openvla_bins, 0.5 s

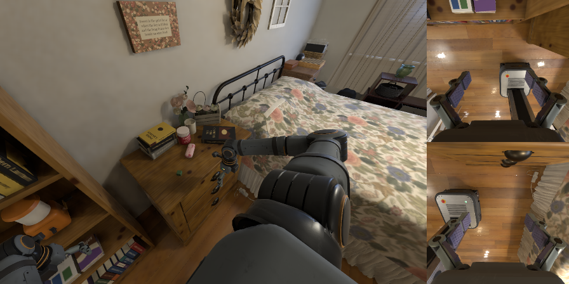R 74 194 779, 0 73 68, 66 -51 55, 106. L -504 444 513, 0 73 68, 66 -51 55, 106. Head -49 43. Camera 915, 0 -73 -68

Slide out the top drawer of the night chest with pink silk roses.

128 150 148 128 128 128 255 128 150 148 128 128 128 255 128 128
